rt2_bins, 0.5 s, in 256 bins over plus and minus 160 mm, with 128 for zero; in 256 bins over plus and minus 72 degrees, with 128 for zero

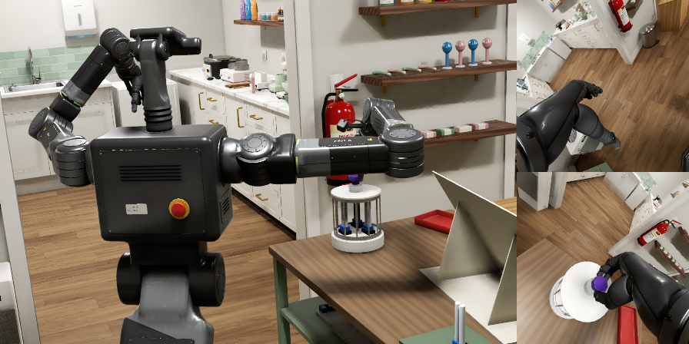R 406 -422 1096, 0 0 -100, 83 56 0, 26, tips 14 26 124, 24 67 126, 6 67 125, -10 43 56, -22 42 51. L 469 217 1310, 0 0 -100, -100 0 0, 96, tips 15 12 123, 21 -106 124, 4 -106 125, -13 -107 122, -28 -104 102. Base. Camera -1539 -547 1625, 95 20 -25, 19 -98 -7

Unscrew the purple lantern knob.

0 129 128 129 128 128 228 225 129 130 127 128 127 127 128 128 128 128 128 128 128 128 128 128 128 128 128 128 128 0 128 128 128 128 128 128 128 128 128 128 128 128 128 128 128 128 128 128
